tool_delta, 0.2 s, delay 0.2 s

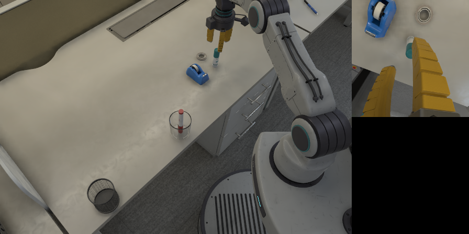R 174 807 900, 0 100 -1, 0 1 100, 56. Camera 940, 0 83 56, 100 0 0

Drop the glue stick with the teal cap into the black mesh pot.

R500504516499500500499
